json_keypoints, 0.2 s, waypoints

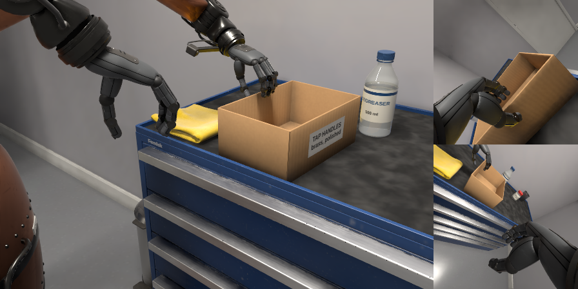R 428 -101 1081, 0 0 -100, 97 26 0, 45, tips 13 10 104, 17 68 105, 4 68 105, -10 69 102. L 640 261 1002, 20 -23 -95, -61 73 -31, 40, tips 13 -13 105, 18 -65 106, 3 -65 106, -11 -66 102. Camera 502 -615 1293, 5 90 -43, 100 -6 -2
{"right": {"points": [428.6, -101.1, 1201.5, 396.8, -109.8, 1081.6, 459.9, -92.9, 1081.4], "thumb": [12.7, 10.1, 104.2], "index": [17.4, 68.0, 105.1], "middle": [3.6, 68.3, 105.1], "ring": [-10.4, 68.9, 102.3]}, "left": {"points": [615.4, 288.9, 1116.1, 621.1, 282.6, 992.7, 657.9, 238.9, 1011.2], "thumb": [12.7, -12.6, 104.6], "index": [17.5, -65.3, 105.6], "middle": [2.8, -65.2, 105.6], "ring": [-10.5, -66.0, 102.0]}}

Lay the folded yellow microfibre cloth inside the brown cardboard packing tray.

{"right": {"points": [427.8, -101.9, 1201.5, 396.6, -110.0, 1081.5, 459.5, -93.1, 1081.6], "thumb": [12.3, 10.4, 103.9], "index": [17.4, 68.1, 105.1], "middle": [3.8, 68.2, 105.1], "ring": [-10.0, 68.6, 101.9]}, "left": {"points": [582.5, 321.1, 1145.5, 588.8, 314.1, 1022.1, 625.6, 270.5, 1041.1], "thumb": [12.6, -12.4, 104.5], "index": [17.5, -64.9, 105.4], "middle": [2.8, -64.5, 105.3], "ring": [-10.6, -66.2, 102.0]}}
